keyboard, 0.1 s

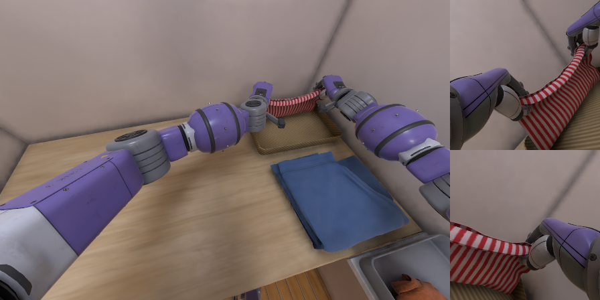R 374 397 570, 2 80 60, 3 -60 80, 0, tips 15 40 123, 21 55 125, 4 55 125, -12 50 121. L 149 392 516, 17 80 58, -23 60 -76, 0, tips 16 -40 123, 24 -55 125, 6 -55 124, -10 -43 56. Base. Head 0 54. Camera 1315, 0 81 58, 100 0 0

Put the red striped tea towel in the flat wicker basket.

R> d1 f3 s3 k1 L> d1 f4 s4 k1 x1
